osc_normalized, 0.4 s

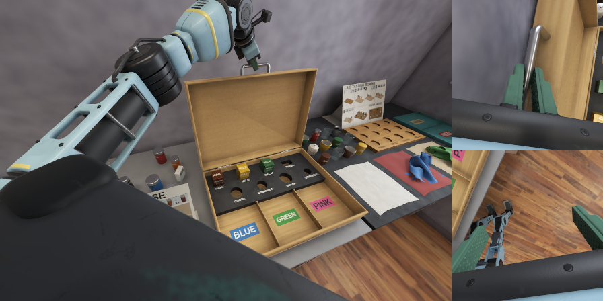R 409 -434 1237, 0 0 -100, 0 -100 0, 110. L 743 225 1285, 65 -15 -75, -65 -62 -44, 12. Base. Head 26 43. Camera 87 36 1446, 66 32 -68, 43 -90 0

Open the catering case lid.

[0.000, 0.000, 0.000, 0.000, 0.000, 0.000, -1.00, 0.043, 0.033, -0.017, 0.000, 0.000, 0.000, 1.00, 0.000, 0.000, 0.000, 0.000, 0.000]
